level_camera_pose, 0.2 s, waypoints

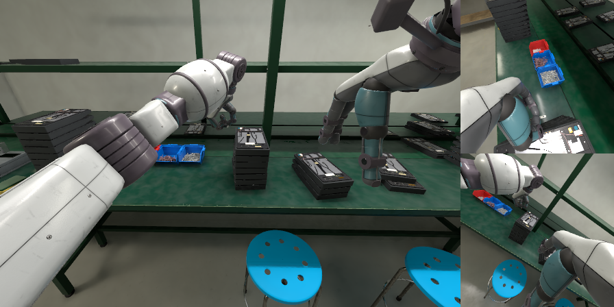R 205 152 294, 0 100 0, 2 0 100, 119, tips 21 -13 152, 30 130 154, 6 130 155. L -11 272 760, 43 85 30, 89 -46 5, 0, tips 24 -46 133, 28 -66 136, 9 -55 82. Camera 507, 0 47 88, 100 0 0
R551538324500600500502500600119t500500500i500500500m500500500 L497568440543585530589454505000t500500500i500500500m500500500

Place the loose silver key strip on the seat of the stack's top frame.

L504571442545583533587451508000t501496498i501503498
